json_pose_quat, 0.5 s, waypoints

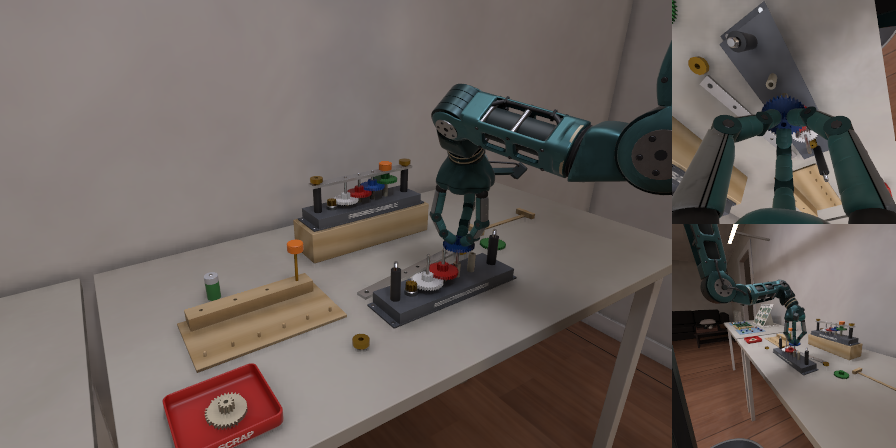R 406 32 909, 0 0 -100, -56 83 0, 10, tips 0 -13 151, 11 6 152, -12 7 152. Base. Camera -151 546 1257, 83 -39 -40, -44 -90 -3
{"arm": {"position": [0.406, 0.032, 0.909], "rotation": [0.001, -0.291, 0.957, 0.001], "gripper": 0.010, "thumb": [0.000, -0.013, 0.151], "index": [0.011, 0.006, 0.152], "middle": [-0.012, 0.007, 0.152]}, "base": [0.000, 0.000, 0.000]}

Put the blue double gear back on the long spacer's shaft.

{"arm": {"position": [0.405, 0.033, 0.892], "gripper": 0.000, "thumb": [-0.001, 0.000, 0.144], "index": [-0.008, -0.002, 0.140], "middle": [0.009, -0.006, 0.138]}}
